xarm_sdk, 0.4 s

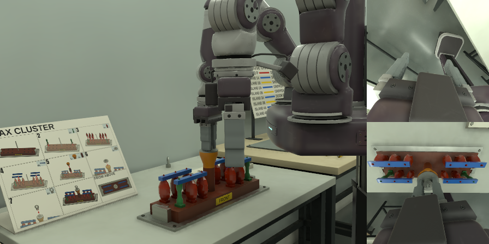R 320 -131 1003, 1 0 -100, -41 -91 0, 24. L 240 409 1093, 1 -1 -100, 0 -100 1, 94. Base. Camera 238 1040 1222, 13 -98 -12, -99 -13 -3
right.set_servo_cartesian([319.9, -130.8, 1003.0, -179.9, -0.6, -24.0])
right.set_gripper_position(217)
left.set_servo_cartesian([239.6, 409.5, 1092.9, 179.5, -0.4, 0.0])
left.set_gripper_position(850)
base.move(0.0, 0.0, 0.0)

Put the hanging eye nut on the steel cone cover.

right.set_servo_cartesian([319.5, -131.1, 1002.8, -180.0, -0.6, -24.0])
right.set_gripper_position(382)
left.set_servo_cartesian([239.5, 409.4, 1092.9, 179.6, -0.4, 0.0])
base.move(-0.1, 0.0, 0.0)
